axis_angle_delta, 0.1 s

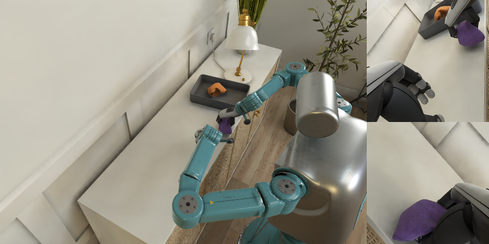R 513 -95 23, 1 0 -100, 95 31 1, 7, tips 14 35 122, 17 56 124, 5 57 123. L 481 139 108, 0 0 -100, -82 57 0, 30, tips 16 -24 124, 21 -69 125, 4 -69 125. Base. Camera 55 787 1063, 44 -54 -72, -77 -63 0

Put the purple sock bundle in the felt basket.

right position: 0.0 -0.2 2.9; rotation: -0.12 0.58 -0.81 0.9; gripper: 0.0; thumb: 0.3 0.7 -0.1; index: 0.4 -0.9 -0.1; middle: 0.0 -0.3 0.0
left position: 0.0 0.0 0.0; thumb: 0.0 0.0 0.0; index: 0.0 -0.1 0.0; middle: 0.0 0.0 0.0
